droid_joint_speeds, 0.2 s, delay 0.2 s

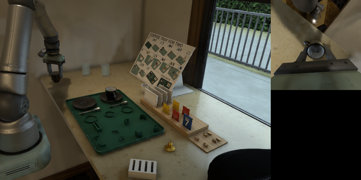R joints -51 23 11 105 -5 52 22, 289 422 70, 0 1 -100, -67 74 1, 57. Torso joints 521. Base. Camera 39 -835 566, 48 77 -43, 86 -51 3

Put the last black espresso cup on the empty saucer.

[0.42, -0.40, -0.08, 0.56, 0.11, -0.18, -0.54, 0.55, 0.000, 0.000, 0.000, 0.00]
